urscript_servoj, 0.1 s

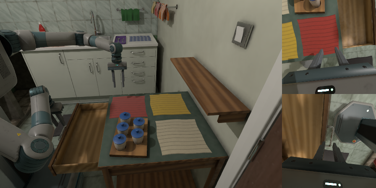R joints 51 17 -94 134 -134 95 22, 304 26 769, 4 18 -98, -100 0 -4, 33. L joints 80 44 -86 86 92 -78 -49, 670 263 885, 0 -21 -98, -100 -1 0, 50. Torso joints 708. Base. Camera 764 -714 1437, 5 84 -54, 100 -8 -2
servoj([0.8988, 0.3052, -1.6348, 2.3409, -2.3382, 1.6635, 0.3788]) # right
rq_move(190) # right
servoj([1.3914, 0.7723, -1.5014, 1.5001, 1.6069, -1.3667, -0.8595]) # left
rq_move(156) # left
set_torso([0.708])
set_base([0.000, 0.000, 0.0000])

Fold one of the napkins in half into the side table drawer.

servoj([0.9751, 0.2979, -1.5480, 2.2649, -2.2038, 1.6398, 0.3070]) # right
servoj([1.3780, 0.7511, -1.5014, 1.4438, 1.6028, -1.3573, -0.8949]) # left
set_base([0.000, 0.000, 0.0001])
